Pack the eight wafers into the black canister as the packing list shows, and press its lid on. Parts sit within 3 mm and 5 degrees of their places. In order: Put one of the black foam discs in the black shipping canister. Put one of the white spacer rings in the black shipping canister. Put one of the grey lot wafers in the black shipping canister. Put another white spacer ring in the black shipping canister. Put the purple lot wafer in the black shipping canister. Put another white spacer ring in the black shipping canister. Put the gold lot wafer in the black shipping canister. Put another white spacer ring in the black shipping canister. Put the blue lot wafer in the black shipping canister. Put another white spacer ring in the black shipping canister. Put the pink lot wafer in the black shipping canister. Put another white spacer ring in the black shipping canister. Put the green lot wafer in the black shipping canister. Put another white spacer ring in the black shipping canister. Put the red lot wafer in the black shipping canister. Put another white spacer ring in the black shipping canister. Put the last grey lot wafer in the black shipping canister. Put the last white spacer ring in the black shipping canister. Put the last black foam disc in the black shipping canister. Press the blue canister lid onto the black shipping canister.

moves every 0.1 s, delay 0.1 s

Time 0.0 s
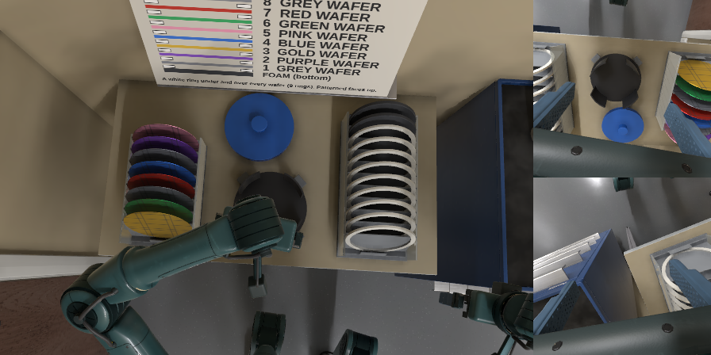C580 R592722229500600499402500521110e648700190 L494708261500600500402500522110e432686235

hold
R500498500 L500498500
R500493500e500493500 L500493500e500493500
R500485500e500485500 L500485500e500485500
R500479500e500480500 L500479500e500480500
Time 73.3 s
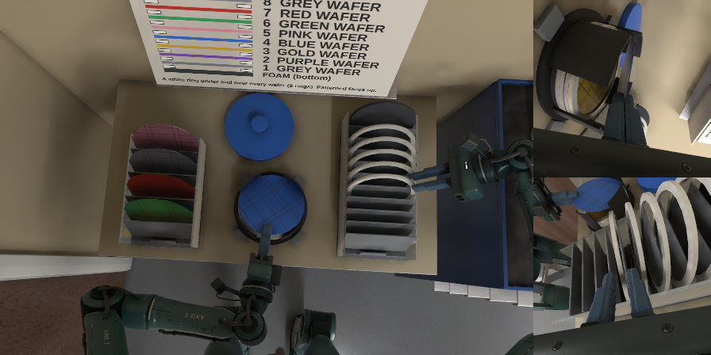C580 R573750290421559487506529596016e622699223 L498760267516530594505405529000e415746224

R491507499498500500500 L500512499508500499500
R492506499498500500500 L500512499508500499500
R495504499 L500510499507500499500
L501507499505500499500
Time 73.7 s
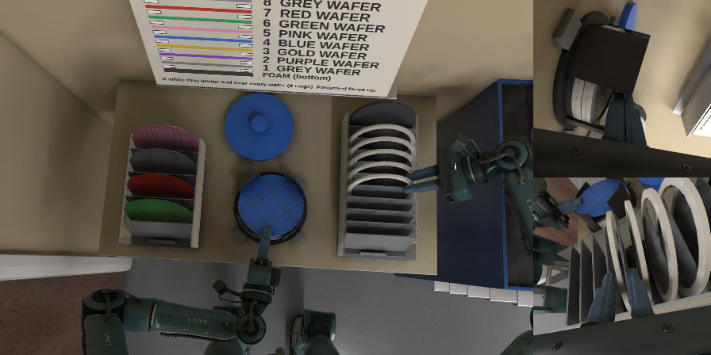C580 R570753289420559485506531595016e621700224 L497766267516517597503401517000e415747222

L501504499
hold
L500500501500501500500
hold
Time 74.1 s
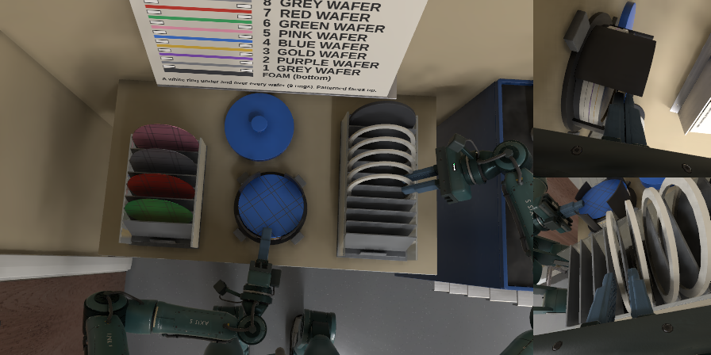C580 R570753289420559485506531595016e621700224 L497766267516516597503401516000e415748221

hold
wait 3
R501500500
L501500500
hold
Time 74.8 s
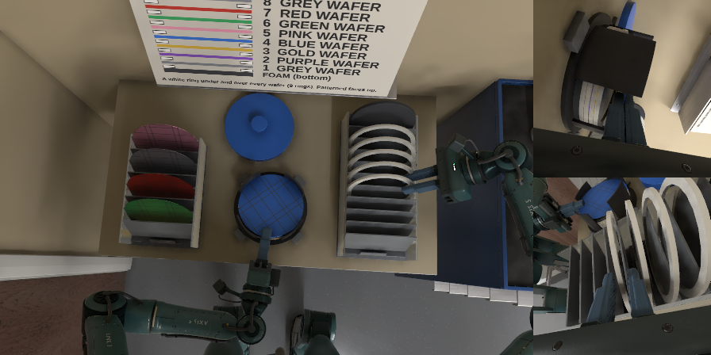C580 R570753289420559485506531595016e621700224 L497766267516516597503401516000e415747222

hold
R500500500500500500484 L501500500500500500516
hold
hold
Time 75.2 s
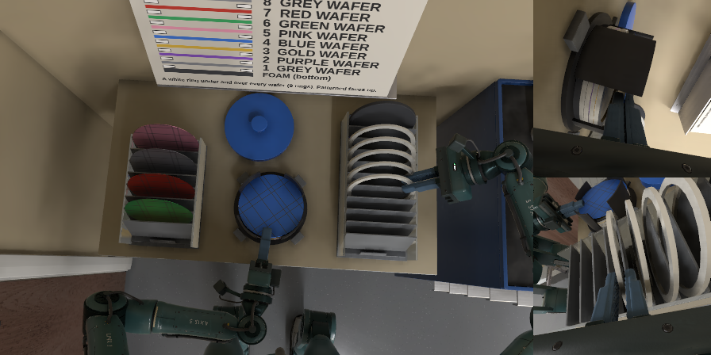C580 R570753289420559485506531595004e621700224 L498766267516516597503401516014e415748221

hold
hold
hold
R500496500501501502500 L499500498497500500500
R501488500503501504500 L499500495491500501500
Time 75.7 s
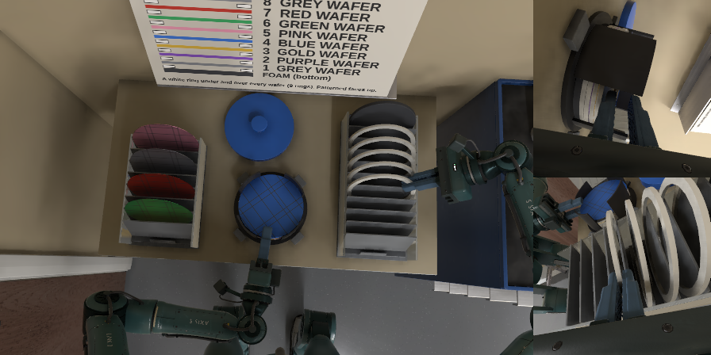C580 R570752289420559486506531595004e621700224 L498767267516517597503401517016e415748221

R502481501503502506500 L498500490486500502500
R503476502503502508500 L497500486484500503500
R502471504503502509500 L497496486483501503500e499498503
R502465507503503510500 L499490491481502503500
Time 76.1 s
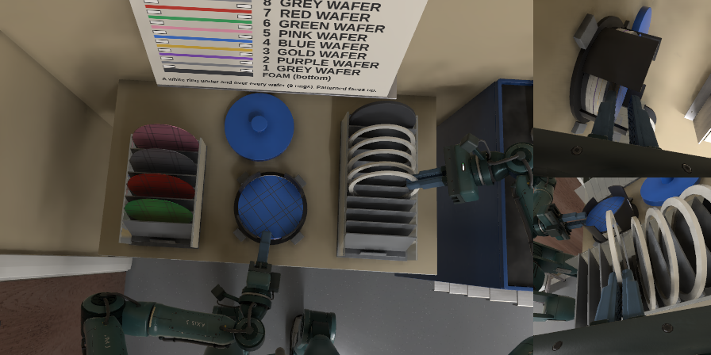C580 R571742290413549491506526596004e623699221 L497766261515541590507409540016e414747221

R495460510503503512500 L499482497483504503500
R483456512504503515500 L499473500488508502500
R470460511504506516500 L498470513494510504500
R459470509501511516500 L498472534501510508500
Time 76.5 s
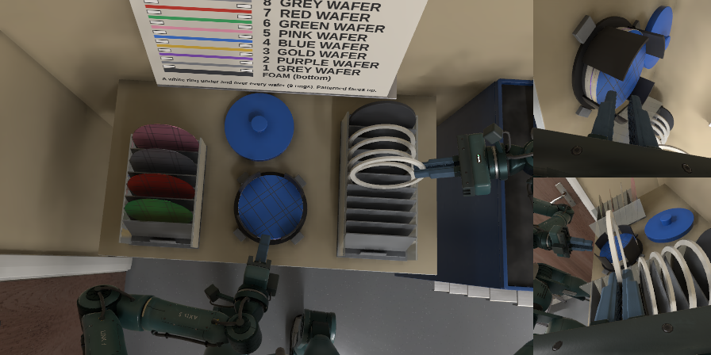C580 R564724295405531500507522597004e624699220 L496755263521558579516418555016e412742228

R457484508497517515500e507504486 L495477551507510512500
R461497509492523512500 L490481560511509514500
R466506509489527510500 L484482562515509514500
R469511507487529510500 L479480561519511515500e472465510
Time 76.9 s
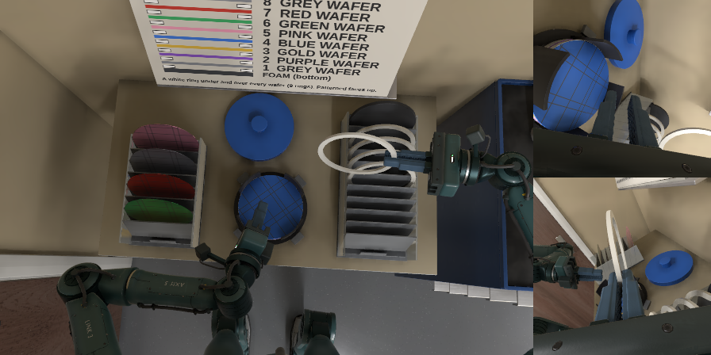C580 R547720299405514529532535588004e627701213 L492746288522549584540417538016e406729238

R472513506486529509500 L474476559521514517500
R474513506486528509500 L471473555523517519500
R475511505486527509500 L470472549524519520500
R475509503485527509500 L468471543524522522500
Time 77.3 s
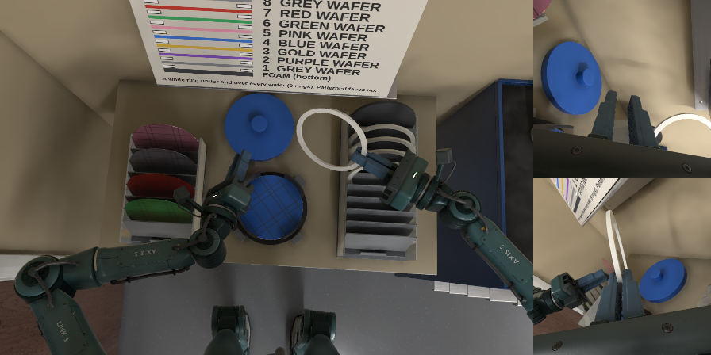C580 R535725301423512563557558558004e627707210 L480734312533527590567426498016e392713237

R475507501486526509500 L467475534522525523500
R475506499486526509500 L466480526521526525500
R476504495486525510500 L466488516518526526500
R475502489486524512500 L465493509515527527500
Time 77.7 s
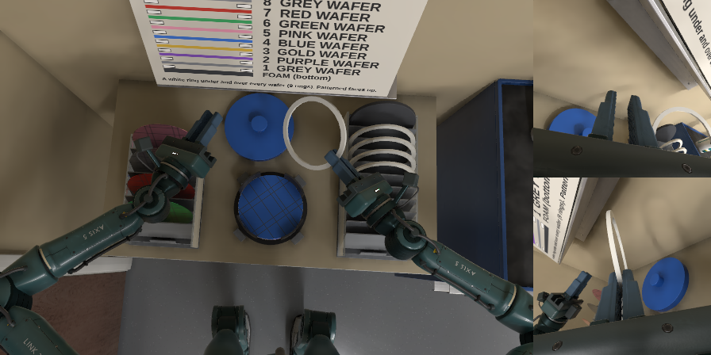C580 R523728301450519585563575520004e618718218 L466725324559517579578461451016e381700230

R474501482485524514500 L463498503513528528500
R474501475485523514500 L463502498510527529500
R474502467484522515500 L462506494506527531500
R475504461484522516500 L462508491503526531500
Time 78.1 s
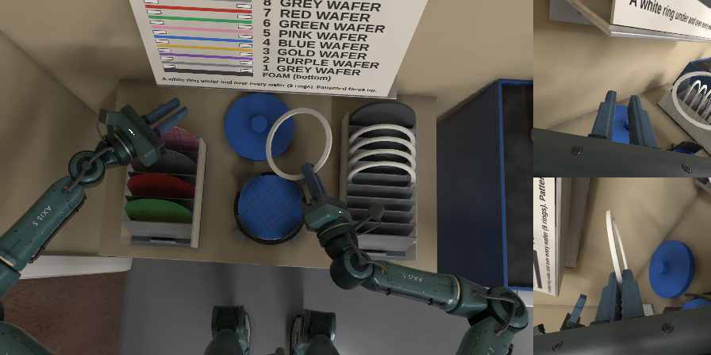C580 R512728289475532591545588481004e596734227 L449725324575537554557503418016e378690227

R475509457485520517500 L460510489500526532500
R477514457487518516500 L461513489497526532500
R482520463490515514500 L466516491493524529500
R487526474494512511500 L474518495488522526500
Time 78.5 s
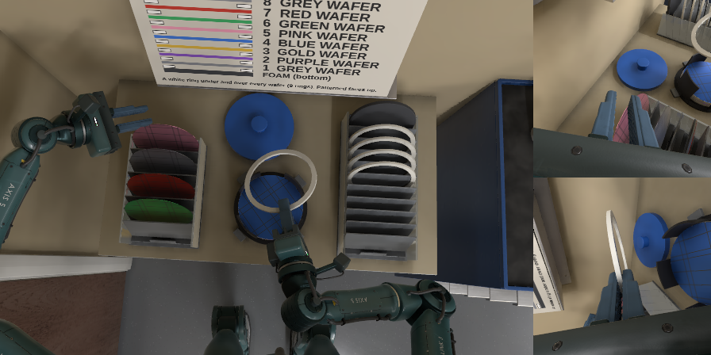C580 R502733271491546588514588455004e572748223 L431730320565572524516517403016e382683234

R491526483498509507500 L483518498487518521500
R495520490500506504500 L493516500488512513500
R497512494 L498512500491506507500
hold
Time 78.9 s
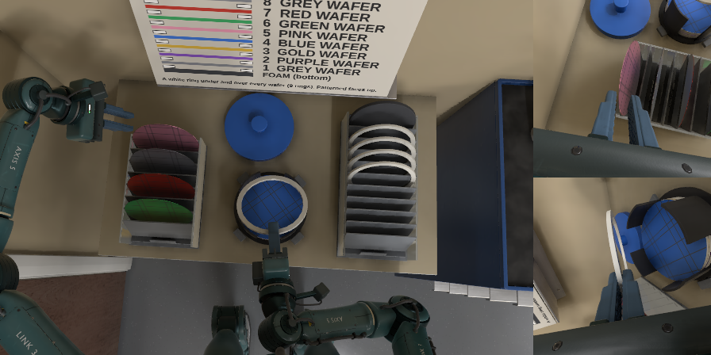C580 R499742266496547588502588453004e568752217 L426736319550586499495502400016e393682246

R500501500500500500500 L501502500499501501500
R500500500
hold
R500504500501500500500 L501502501498500500500
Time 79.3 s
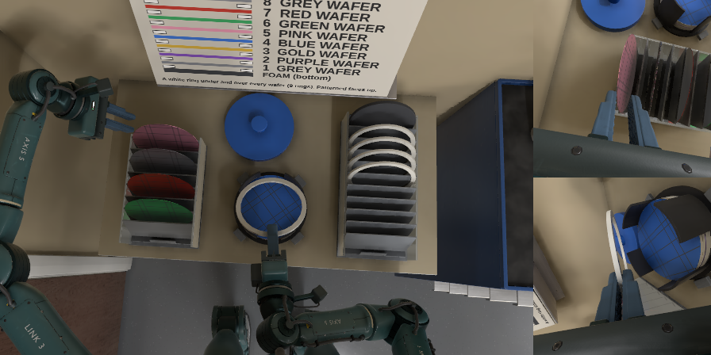C580 R499742266496547588502588453004e568752217 L426737319549587497494501400016e393682246

R500511501503500500500e509499498 L503505502496500500500
R500517503505500500500 L505509503493500500500
R500520503505500500500 L507512504491500501500
R500520502505500500500 L508514503491500501500
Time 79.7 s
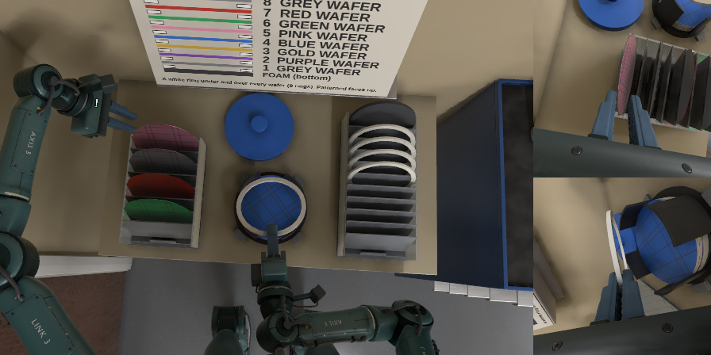C580 R499747266496542590502591458004e572753215 L427739320549586491494493400016e401684252

R501520503505500501500 L507513501493500500500
R500519502505500501500 L506512499496500500500
R500518501506500500500 L507512498497500501500
R500515500507499500500 L506511497497500501500
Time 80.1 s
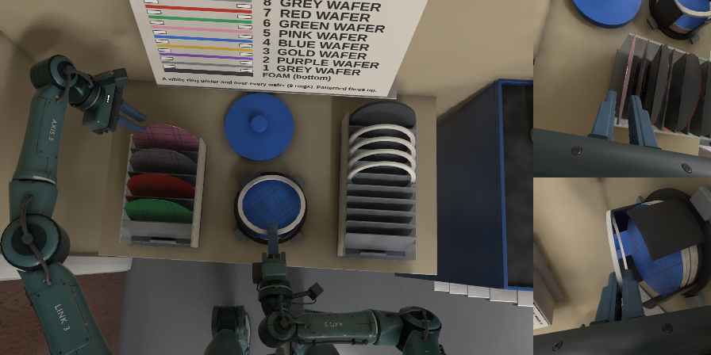C580 R499756267496535594501594465004e576753211 L431745321549586483494483402016e408688256

R501513499508499500500 L505509496497500500500
R500513499508500500500 L504506495496500500500
R500512499509500500500 L502502493496500500500
R500511499508500501500e501500499 L500500495497500500500
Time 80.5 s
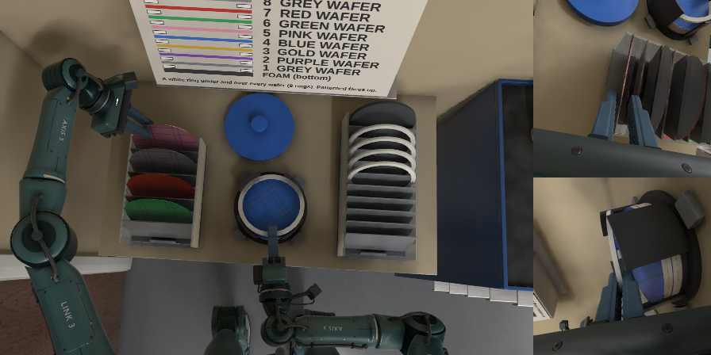C580 R499763267495521598501598479004e578754209 L433748318548585477494477403016e409689257

R500509499507500501500 L499499497
R500505500504500500500
hold
R500500499500500500500
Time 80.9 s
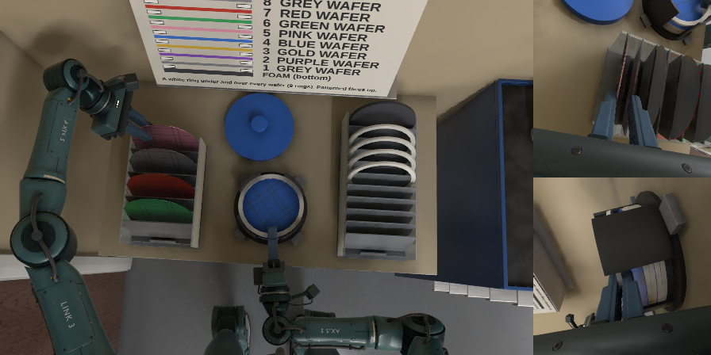C580 R499765267495514599501599486004e578754209 L432748317548584476494476403016e409689257

hold
R500500500
R500500501500500500514 L500500500500500500484
R500500500500500500512
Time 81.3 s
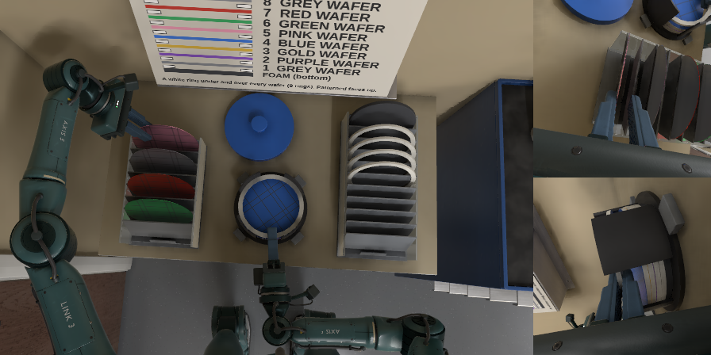C580 R499765266495514599501599486006e578754209 L432748317548584476494476403016e409689257

R500500500
hold
R500500499497500500500 L500496501
R500500496491500499500 L500488503499500500500
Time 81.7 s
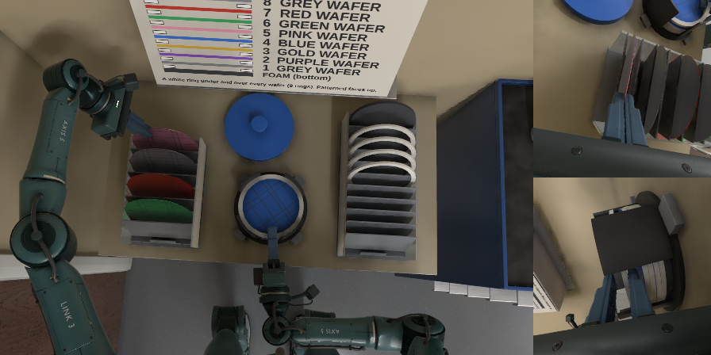C580 R499765266495516599501599484016e578754209 L432748317548584476494476403000e409689257

R501500491487500499500 L500479505500499499500
R501500486485500500500 L499472504502499496500
R501498486483500499500 L496465502506498490500
R500495488481500499500 L493458500510497483500
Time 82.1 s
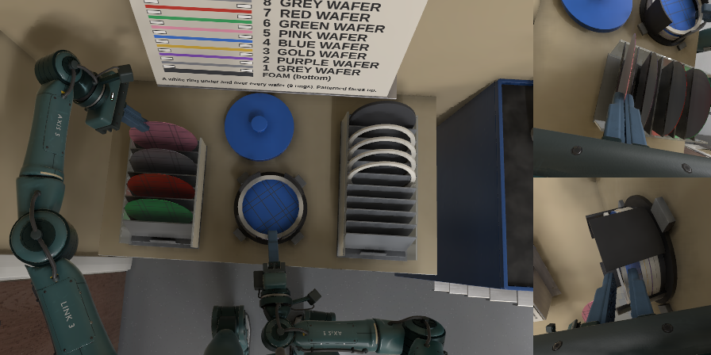C580 R499765261495538592502592462016e577755207 L432736319555581480494480402000e406685255

R500489493482499499500 L503454497512497478500
R499482498485496499500e494497512 L525456494510496475500
R502473505491492499500 L541473495506489475500
R505462513497487498500 L547500499500479476500e471519472
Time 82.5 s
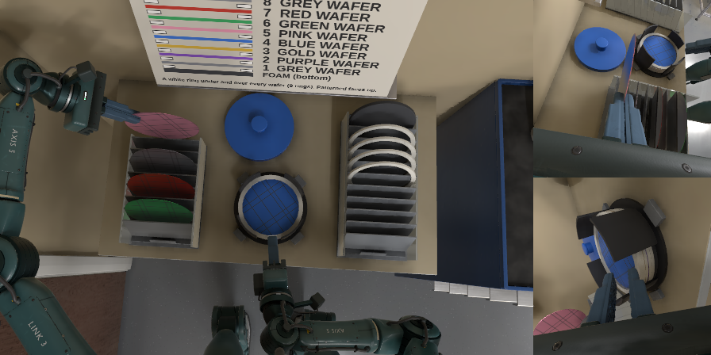C580 R500757260490558581507582443016e575753211 L441719318581559498500496400000e391685244

R512460525505483493500 L544517502494472477500e475522471
R521466541513482487500 L540522505492468479500e481521476
R529475550519482483500 L536519507491467481500
R534480552522481481500 L533512508490467481500
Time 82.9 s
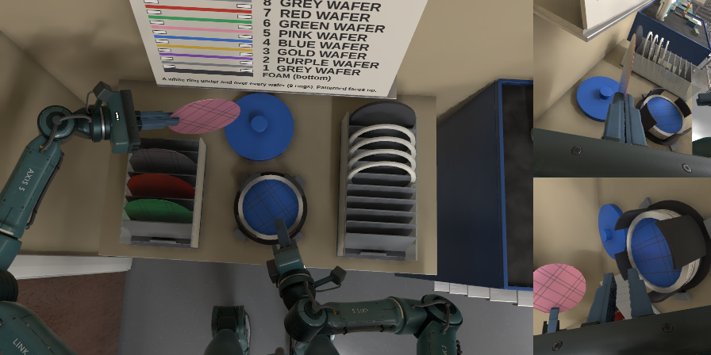C580 R506743274479550584531585457016e592741222 L457726319589536528536484408000e382694233

R537485548522479479500 L531508506489467482500
R540487542522478479500 L529505504489468483500
R542487534523476479500 L529503500487468483500
R543488525522475478500 L529502495486468483500
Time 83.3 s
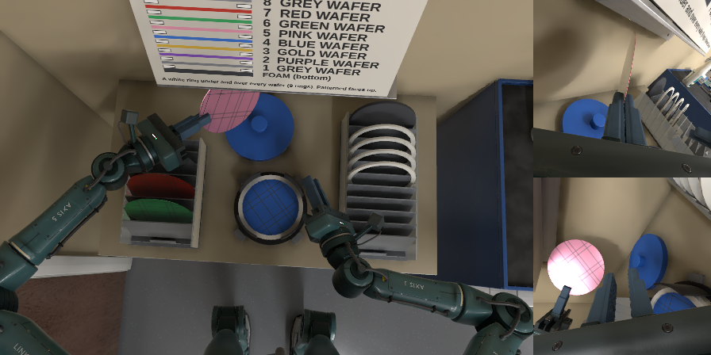C580 R525736295460527588567574508016e617720217 L472728321569521569569453445000e382700232

R544490516520474477500 L528502488485469483500
R545492508519474477500 L527503482484470483500
R545494502517474477500 L526504474484471483500
R548497498515473475500 L526505464483471482500
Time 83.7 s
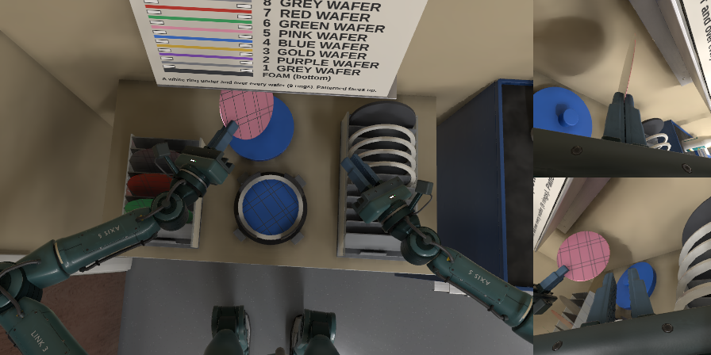C580 R545732300436521574575539554016e630703205 L485729313538526589568427492000e393710240

R549500494512472475500 L525507456483473481500
R548504491510472475500 L523509450483476481500
R548507490508471475500 L520511445485479480500
R546510490505470475500 L516513444487483481500
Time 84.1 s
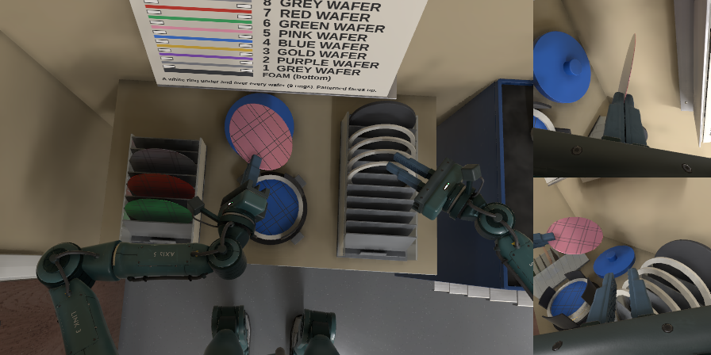C580 R565733298422536551556505583016e633694200 L494732294517540590544415529000e413726245

R540514492500470478500 L511517446490487482500
R529518496494472482500 L505520453494491484500
R517518499490477487500 L501520463497494487500
R505514501488486493500 L499515476499497491500
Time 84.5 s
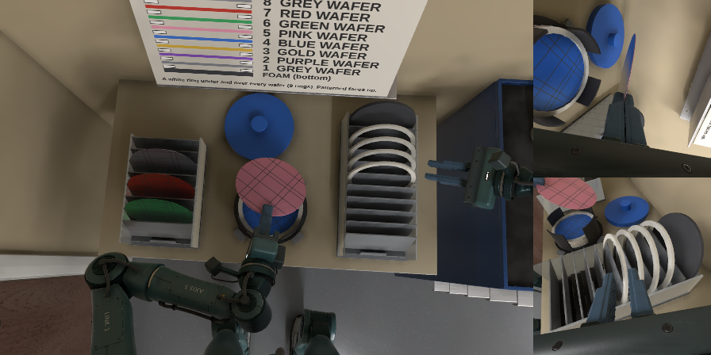C580 R582740295422562511512498599016e628694214 L498741270513548587512412546000e422740237

R498509502491493496500 L499509486500499495500
hold
L500501499
hold
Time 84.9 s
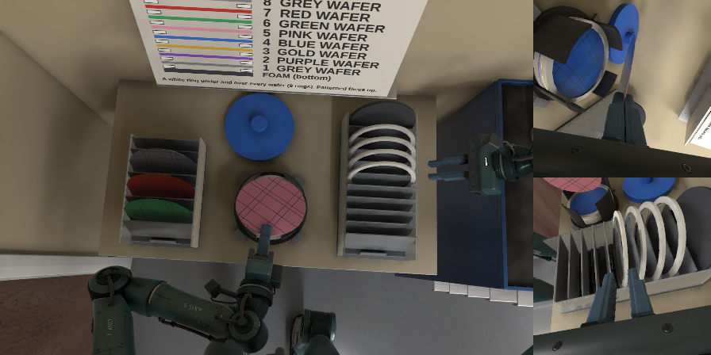C580 R581742295424565501506505600016e625695219 L497743266514547587508412546000e420742234

hold
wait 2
R500501501
hold
hold
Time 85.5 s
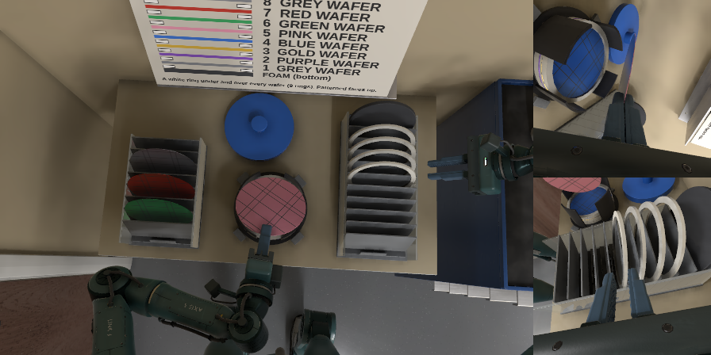C580 R581742296424565501506505600016e625695220 L497743266514547587508412546000e420742234

hold
R498502500497500501500 L500507500502500500500
R496504501494500501500 L500514501504500499500
R494506503491500500500 L500518502505500499500
R492508504489500500500 L500519502505500499500
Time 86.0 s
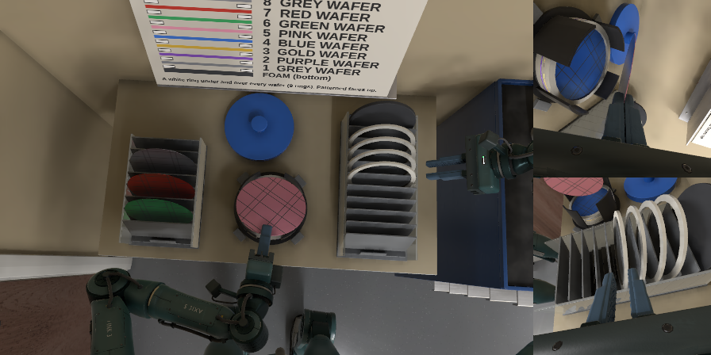C580 R580744296424564496506513599016e622696223 L497748267515543589507410542000e418743231

R491509503490500501500 L501519502505500499500
R490510502491500501500 L500519502505500499500
R490509501493500500500 L500517501506500499500e495500496
R490508499496500500500 L500516500506500499500
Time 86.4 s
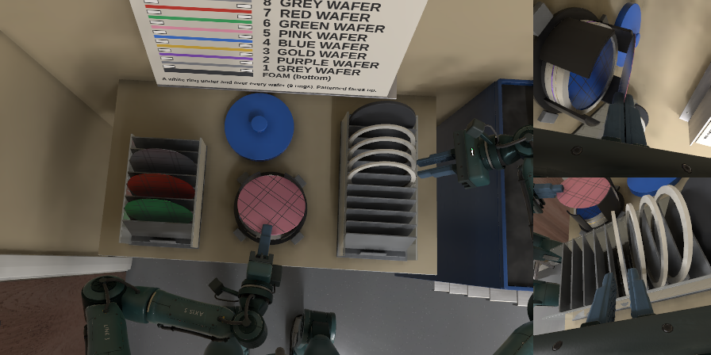C580 R575748297423562487506527596016e617698230 L497756267515535593506406534000e415744228

R491508498498500500500 L500514500507500499500
R491508498498500500500 L500513499508500499500
R491508499498500500500 L500512499508500499500
R491507499498500500500 L500511499508500499500
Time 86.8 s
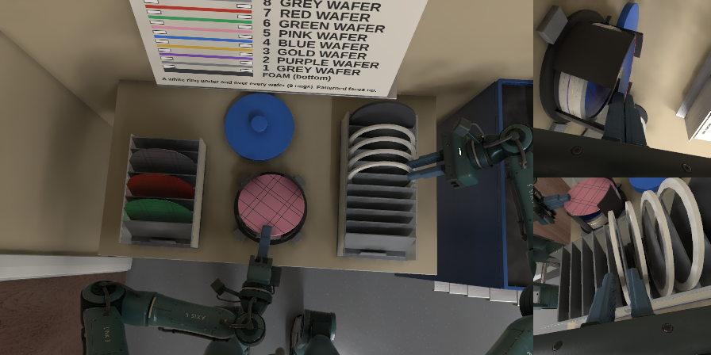C580 R572751296423562485506530595016e616700231 L497761267516525596504403525000e415745226

R495504499 L500509499507500499500
R499501499 L500507499505500499500
hold
hold
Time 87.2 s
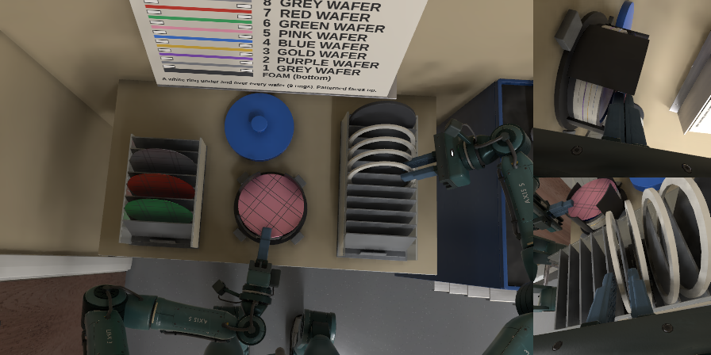C580 R570752296423562485506531595016e615700231 L497765267516516597503401516000e415746224

hold
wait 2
R501500500
hold
hold
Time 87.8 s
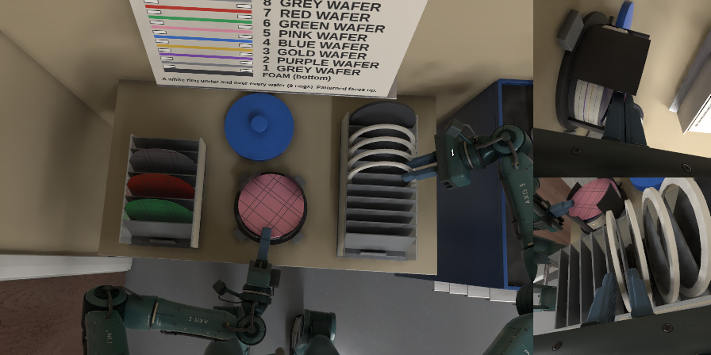C580 R570752296423562485506531595016e616700231 L497765267516516597503401516000e415746224

hold
R500500500500500500484 L499500501500500500516
hold
L500500500
hold
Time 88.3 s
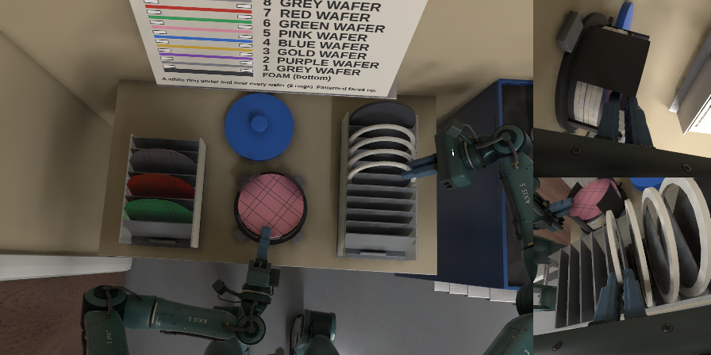C580 R570752296423562485506531595004e616700231 L497765267516516597503401516016e415746224

R500495500501500502500 L500500498497500500500
R501488500503501505500 L499500494491500501500
R503481500503502507500 L498499489485500503500
R503476502503503509500 L498499484482500503500e499499501
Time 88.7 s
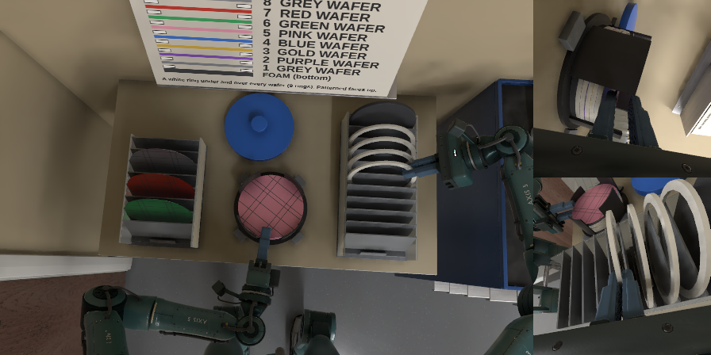C580 R571747296419557488505528596004e617700229 L497765264516529594505404529016e414746224

R502471505503503510500 L498495486482501503500e500498504
R502465507503503511500 L499488493481503503500e500496508
R495459509504503514500 L498478499483506503500e497490513
R482456511504504516500 L498468503489509502500e492484517
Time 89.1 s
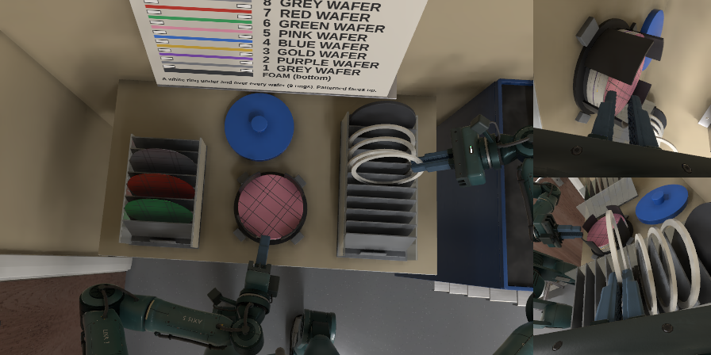C580 R572735299411545494506525597004e619698227 L496761261517552584510415551016e414743227

R468462511503507517500 L498468519496511504500
R458473508501511517500e507505488 L498476543503510509500
R456489504496518515500 L494482559508509513500
R460503503491524512500 L488482564512510514500
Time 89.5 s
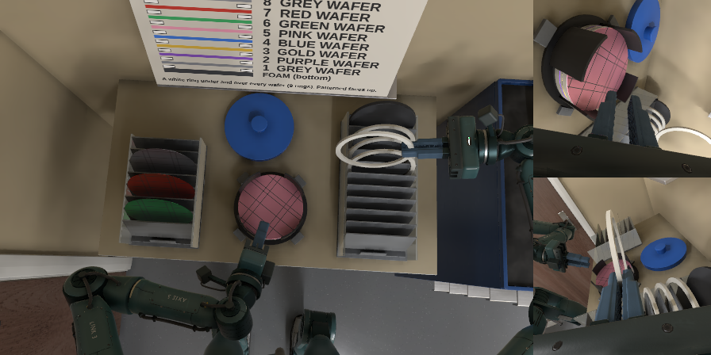C580 R556720303403522508513524596004e622700222 L495749274523556579526418551016e409732238

R465511501488527511500 L481479563517513514500
R469515501486528510500 L475476561520515514500
R472515502485528509500 L470474556522518515500
R474512503486528509500 L467471551525522517500
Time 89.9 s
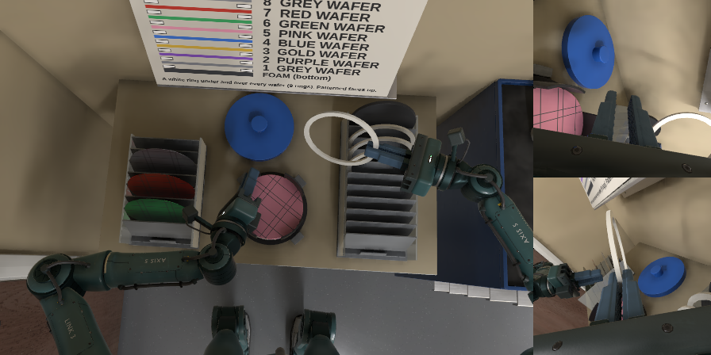C580 R541725304410512543543546578004e626705213 L486739301529541587552417521016e395716238

R475509502486528509500 L465471541526526519500
R476507500486527509500 L466475528524528520500
R476506498486526509500 L467482516522529521500
R476505496486525510500e479530512 L468489506521530523500
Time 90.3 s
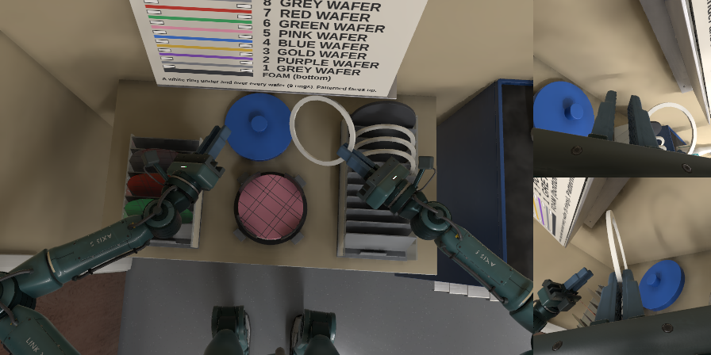C580 R529729304437515576562569538004e623712214 L470726318558520579572441462016e380702228

R475503492486525511500e472535516 L470496496518530523500
R475502486486524511500e466535518 L473501488515531523500
R475500480485523512500 L475504481514532524500
R475500474485523513500 L476508475512533524500
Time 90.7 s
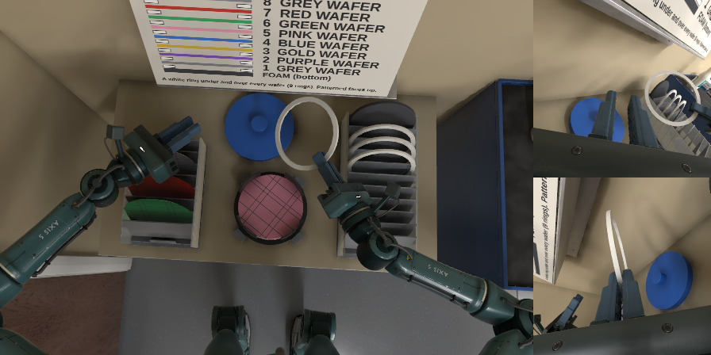C580 R519729299460523589557582504004e608727222 L458725315579526555561476424016e375693223

R474502466484523514500 L474512469509534525500
R474503460484522515500 L469514464507534525500
R476506458485520516500 L462516461505530523500
R477511456487518516500 L453519458502526520500
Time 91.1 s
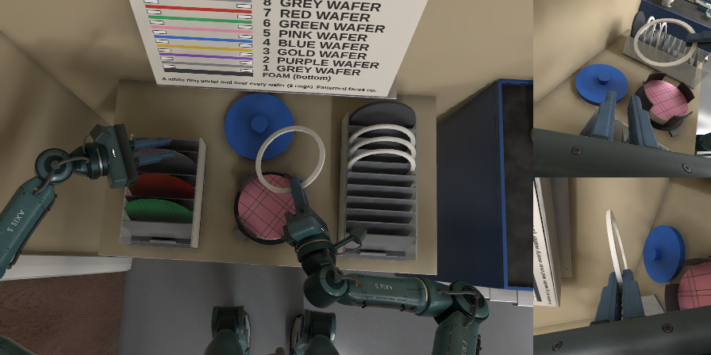C580 R508730283483539590533589468004e582743226 L445730301584552518519504402016e374689220

R480518461490515514500 L448519459498519516500
R486523471495513511500 L450518463495510511500
R491524481499509507500 L459516470493505507500
R494519489500505504500 L472514479492502505500
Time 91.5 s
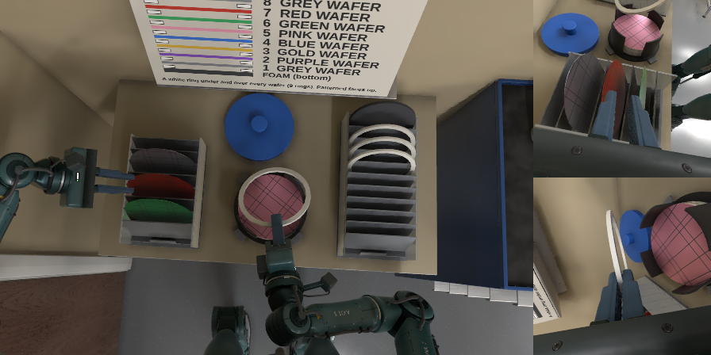C580 R500739267495547588505588453004e568752217 L421738282572569496494501400016e370688212

R497512495500503502500 L485510488493500503500
R499505498 L495504495
L499501499
hold
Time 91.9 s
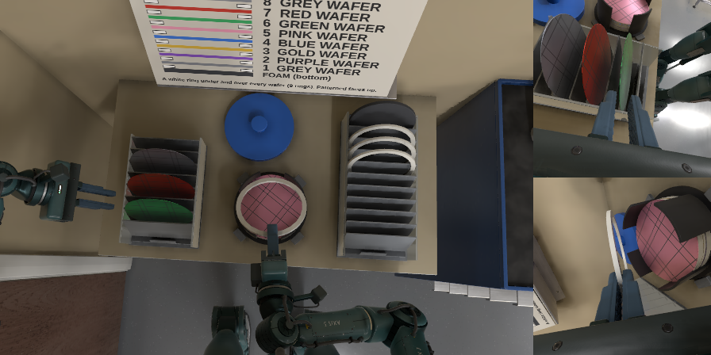C580 R499742265496547588502588453004e567753215 L417741279570571492495494400016e370688211

hold
L501500500
hold
L501500500
L501500500
hold
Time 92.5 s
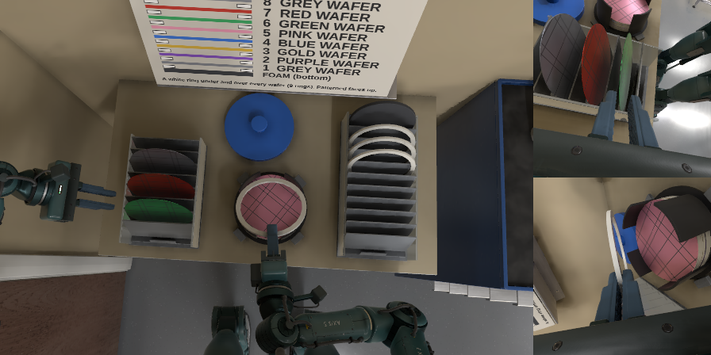C580 R499742265496547588502588453004e567753215 L418741279570571492494494400016e370688211

hold
R500507501502500500500 L502502500498500500500
R500515502504500500500 L504504501495500500500
R500518503505500500500e513501496 L506506502492501501500
R500519503505500500500e513500496 L507508502490500501500
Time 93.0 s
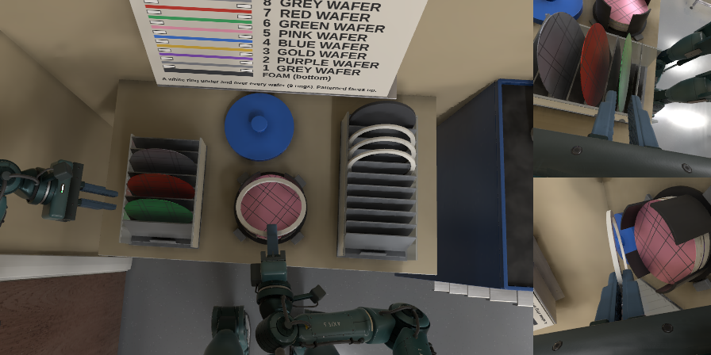C580 R499746266496544590502590456004e571753214 L419742279570570488494489401016e371689214

R500519503506499501500e512500495 L508509502490500501500
R500518502506499501500 L508509501491500500500
R501517501506500500500 L509508500493500500500
R500515501506500500500 L509508498495500500500
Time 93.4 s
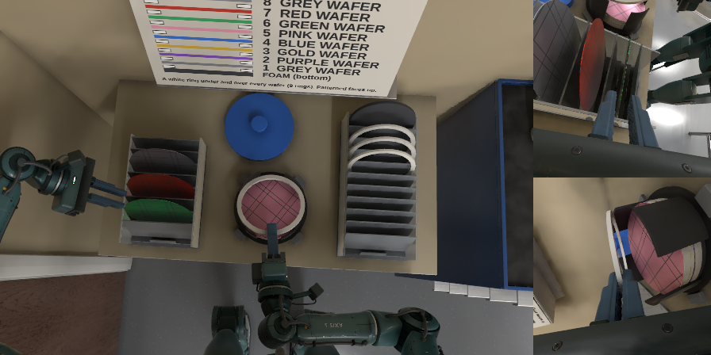C580 R499755267496534594502594466004e575754211 L423746280570568477494474404016e374691221

R500514500507500500500 L508508497497500500500
R501513499508500500500 L508508497498500500500
R500512498509500501500 L508508497498500501500
R500511499509500501500 L507507498498500501500
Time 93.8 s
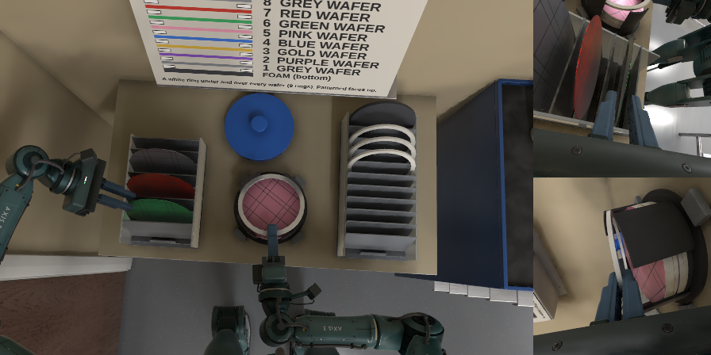C580 R499760267496524597501597476004e577754209 L426749279570567475494470405016e375692222

R500509499507500500500 L504504499
R500507499505499500500
hold
R500501500501500500500
